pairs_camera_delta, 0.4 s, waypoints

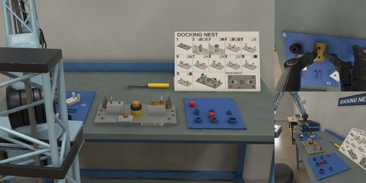R -427 49 1671, 1 92 40, -1 -40 92, 16, tips 0 -20 176, 30 104 172, 0 19 179, -30 101 174. Base. Camera 750, -1 -92 -40

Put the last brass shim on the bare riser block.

position x=+61 y=-49 z=-29 rotation rx=-0.4 ry=+0.3 rz=+0.5 grip=-15 thumb thumb_x=+0 thumb_y=+10 thumb_z=-4 index index_x=+0 index_y=-7 index_z=+3 middle middle_x=+0 middle_y=-16 middle_z=-7 ring ring_x=+0 ring_y=-3 ring_z=+2 | base forward=+0 left=+0 turn_left=+0.0
